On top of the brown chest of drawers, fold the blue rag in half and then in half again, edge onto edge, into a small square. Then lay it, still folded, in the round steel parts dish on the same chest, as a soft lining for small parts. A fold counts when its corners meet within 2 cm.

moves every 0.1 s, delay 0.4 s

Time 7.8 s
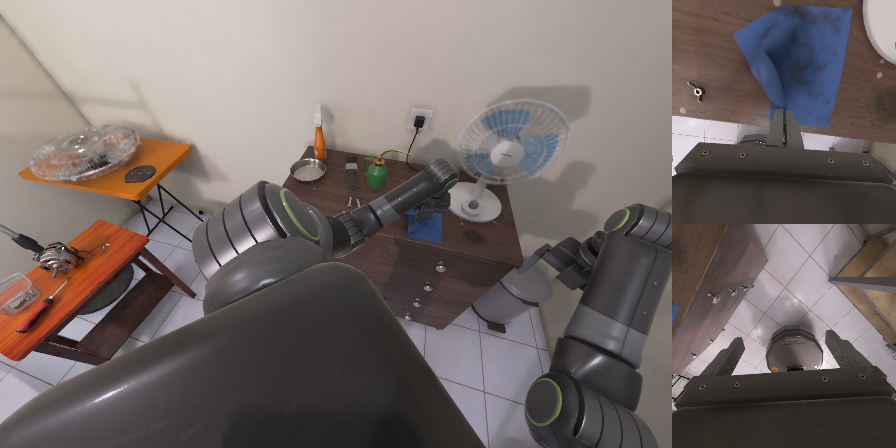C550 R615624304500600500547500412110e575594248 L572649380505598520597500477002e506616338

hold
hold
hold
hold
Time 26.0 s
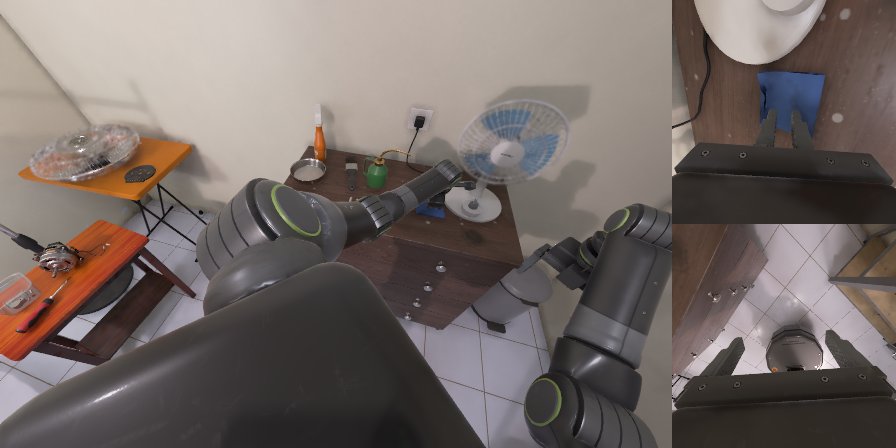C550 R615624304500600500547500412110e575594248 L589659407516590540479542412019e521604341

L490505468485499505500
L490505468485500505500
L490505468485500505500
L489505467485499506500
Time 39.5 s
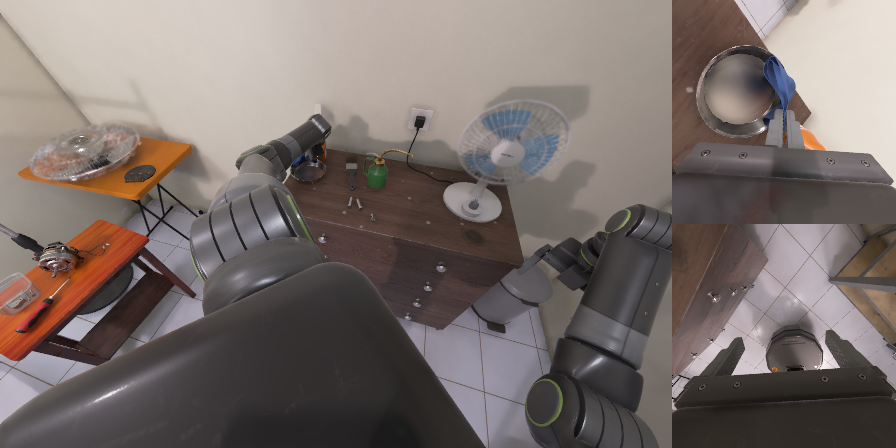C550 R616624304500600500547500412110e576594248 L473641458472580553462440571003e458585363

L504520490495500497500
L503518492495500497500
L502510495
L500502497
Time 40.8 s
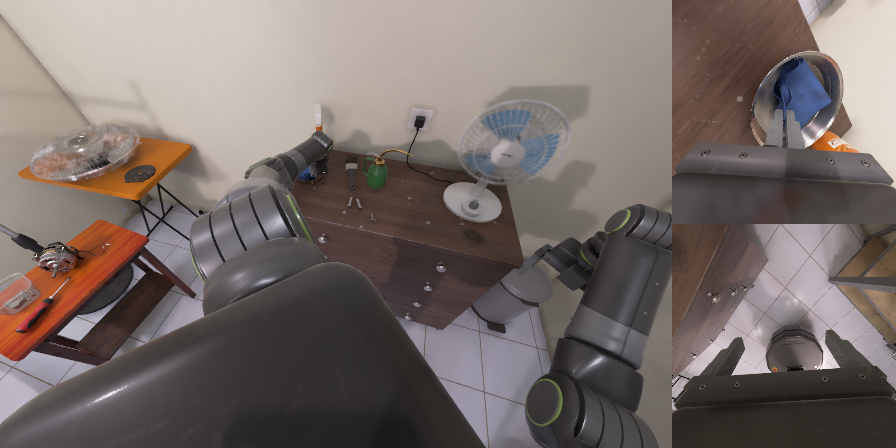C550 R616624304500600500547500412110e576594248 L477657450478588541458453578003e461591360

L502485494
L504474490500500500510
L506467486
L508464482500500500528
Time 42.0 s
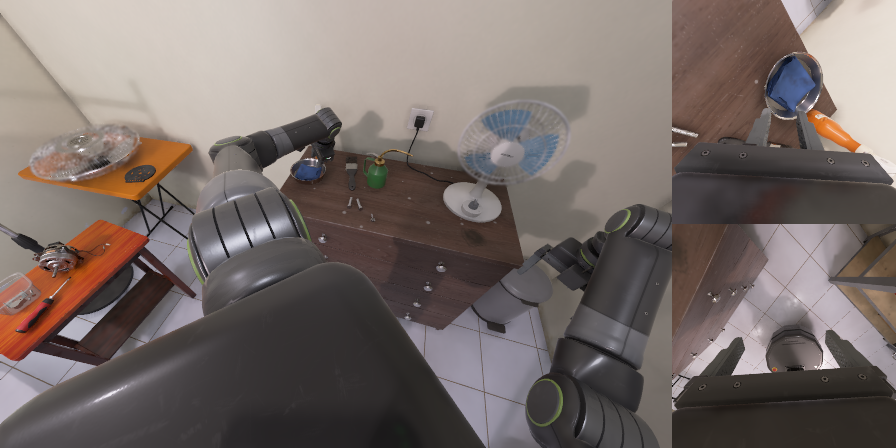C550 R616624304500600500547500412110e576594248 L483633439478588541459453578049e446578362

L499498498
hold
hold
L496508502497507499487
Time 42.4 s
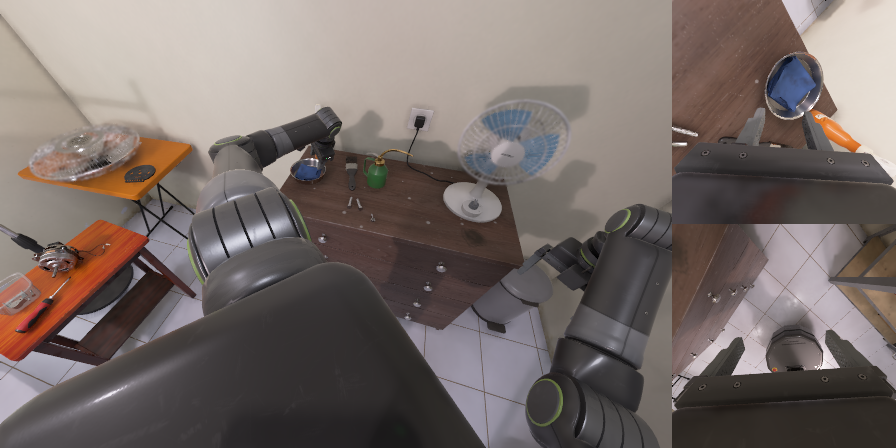C550 R616624304500600500547500412110e576594248 L484633438478588541458453578050e446578361

L493518506494514498475
L492521506493517498500
L492520506493517499462
L493520506493517499500
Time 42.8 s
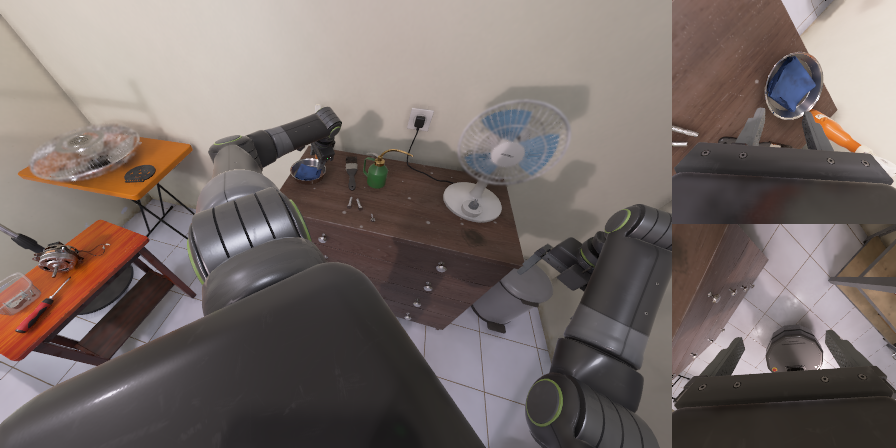C550 R616624304500600500547500412110e576594248 L483634439479589541460454579050e446578361

L493521506493517498477
L493523506493516498500
L493525505494514499500
L496522503497509500500
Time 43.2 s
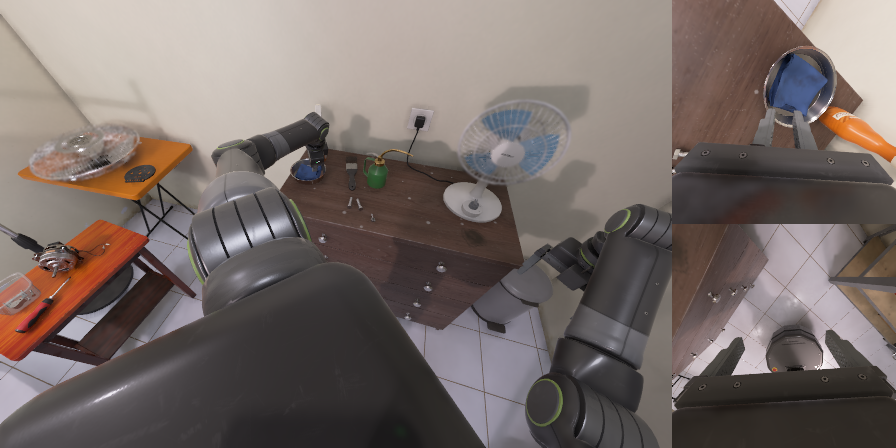C550 R616624304500600500547500412110e576594248 L480644442490593534481465591016e447580361

L498518500499504500500
L499515499
L499512498
L499506498
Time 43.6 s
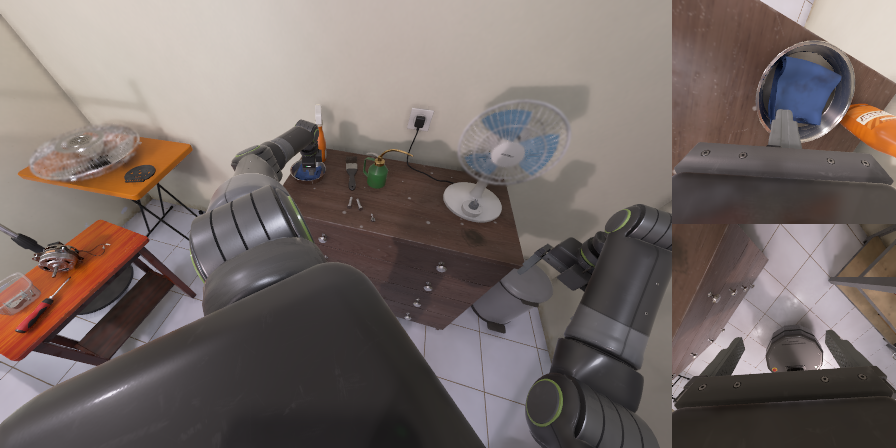C550 R616624304500600500547500412110e576594248 L477655446499597526501474597000e456584362

L499504497
hold
L499502497
L499492497
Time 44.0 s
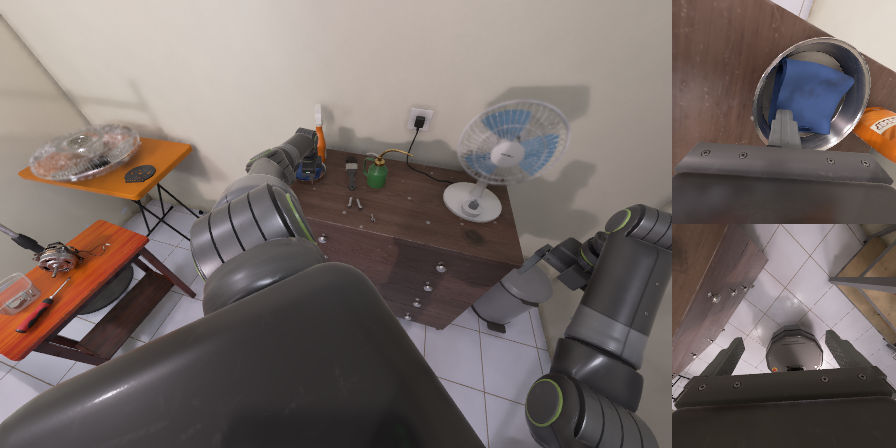C550 R616624304500600500547500412110e576594248 L477661447500597525503475597000e463587363

L499481496
L499472495
L499472494
L500482496
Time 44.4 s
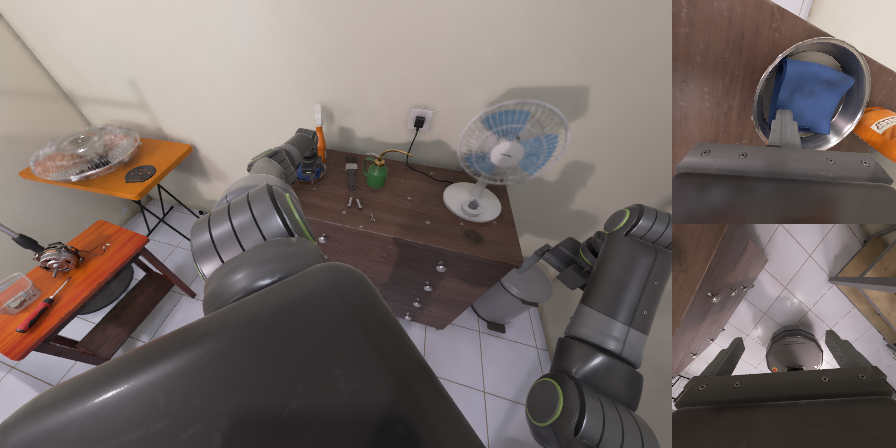C550 R616624304500600500547500412110e576594248 L477661447500597525503475597000e463587364

L500493497
L500499498
hold
L497497498501500499517
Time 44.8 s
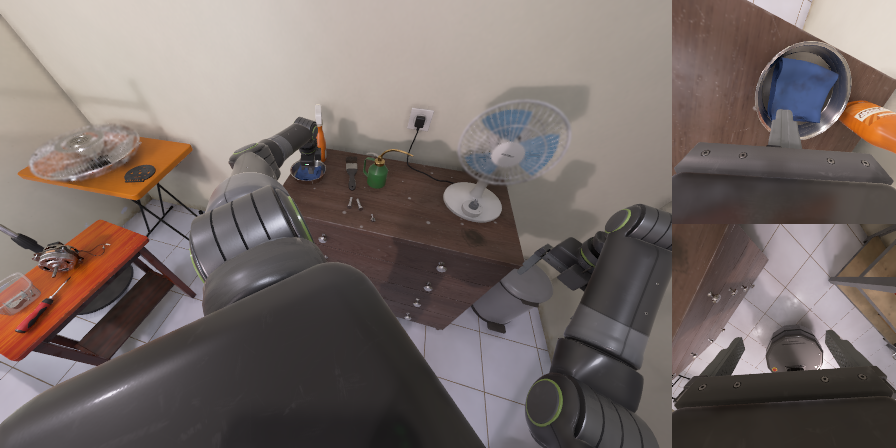C550 R616623304500600500547500412110e576594248 L477650446500597526503474597000e454583363

L485489495505499495500
L472481491509498490533
L467478488511498487500
L468478488511499487540
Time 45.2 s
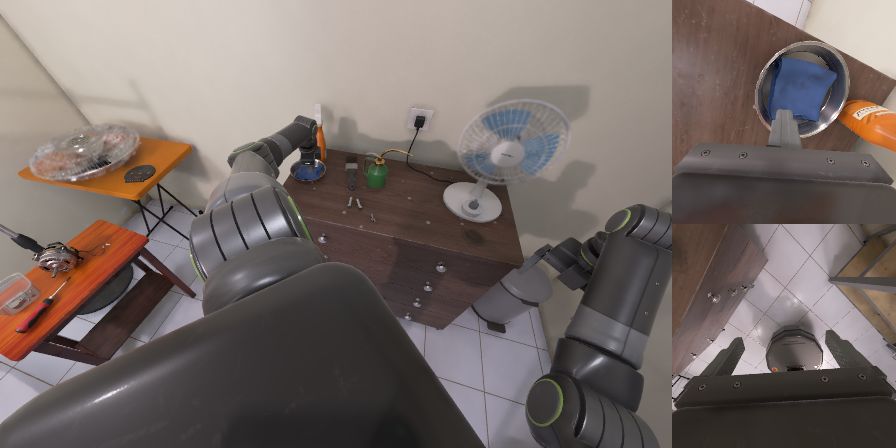C550 R616624304500600500547500412110e576594247 L477650445500597526503474597000e453582362

L471480490509499488533
L474481491508499488500
L481486494507499492500
L491493497
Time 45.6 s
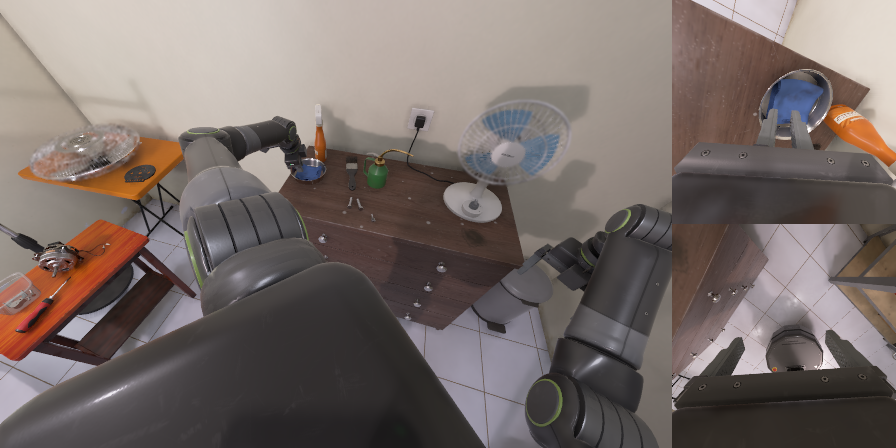C550 R616623304500600500547500412110e576594248 L466644442513591538496462592025e435571358

L498497498
hold
hold
hold
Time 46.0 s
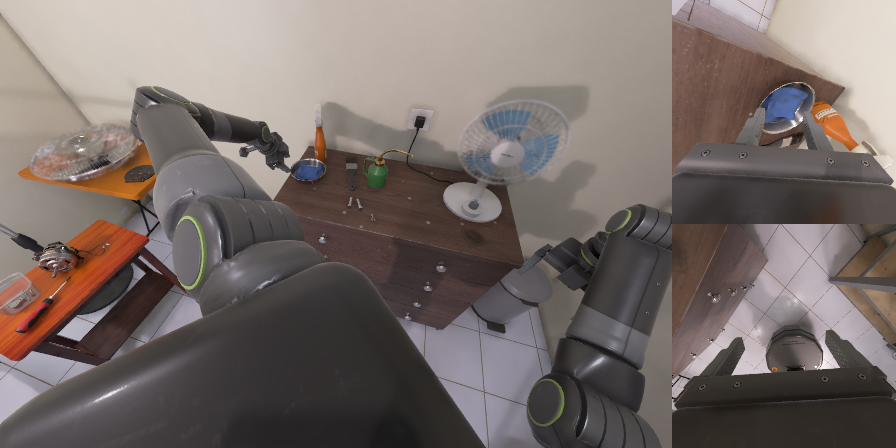C550 R616624304500600500547500412110e576594248 L456637440525584548489453588050e425551354

hold
L499498497
hold
hold
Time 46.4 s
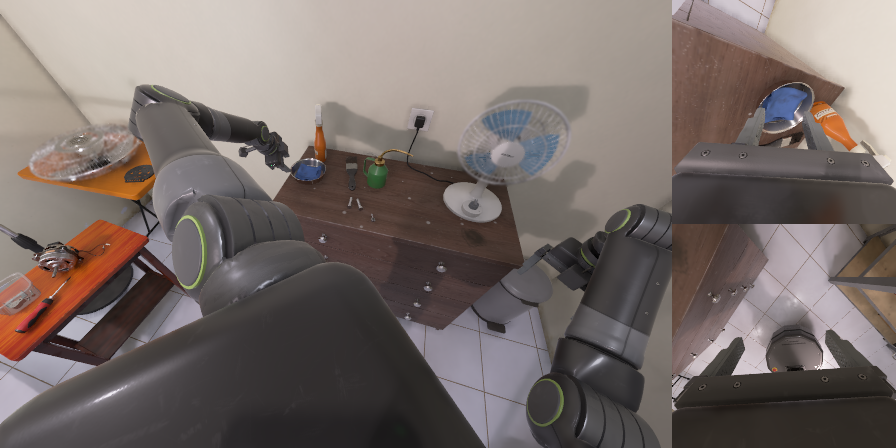C550 R616624304500600500547500412110e576594248 L456637440525584548489453588050e425551354

hold
hold
hold
hold
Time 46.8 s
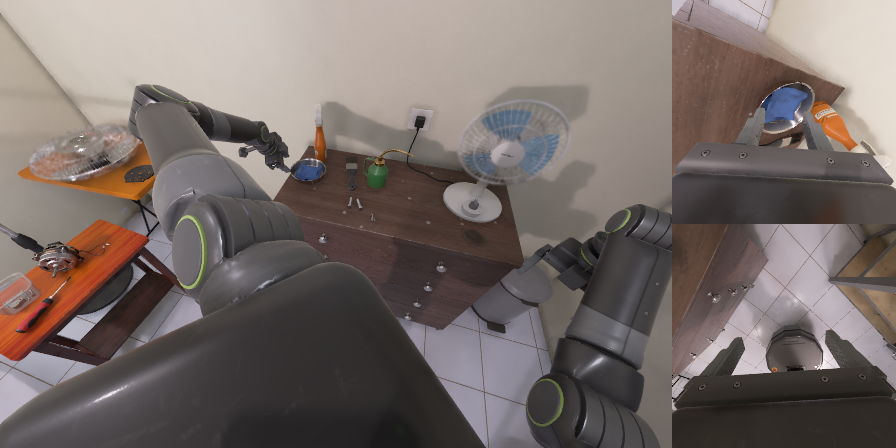C550 R616624304500600500547500412110e576594248 L456637440525584548489453588050e425551354

hold
hold
hold
hold
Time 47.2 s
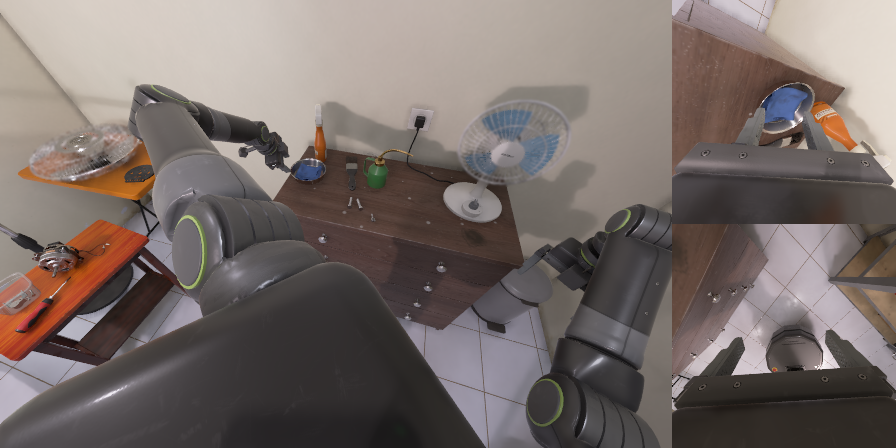C550 R616624304500600500547500412110e576594248 L456637440525584548489453588050e425551354

done
